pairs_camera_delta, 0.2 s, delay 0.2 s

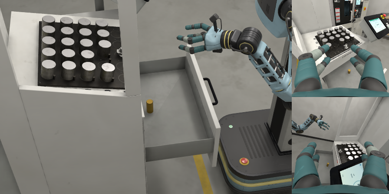R 24 -658 1924, -9 74 -66, -95 -26 -16, 112, tips 19 -66 131, 19 66 131, -19 66 131, -19 -66 131. L 137 -203 1587, -87 -12 49, 45 -59 67, 51, tips 19 32 131, 19 -34 132, -19 -34 132, -19 34 132. Camera 1484, -3 -72 -70

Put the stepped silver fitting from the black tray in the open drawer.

R: position x=+0 y=+0 z=+0 rotation rx=+0.0 ry=-0.1 rz=+0.0 | L: position x=-79 y=-3 z=+72 rotation rx=-0.1 ry=+4.2 rz=-19.4 grip=-11 thumb thumb_x=+0 thumb_y=-1 thumb_z=-1 index index_x=+0 index_y=+3 index_z=+0 middle middle_x=+0 middle_y=+3 middle_z=+0 ring ring_x=+0 ring_y=-3 ring_z=+0
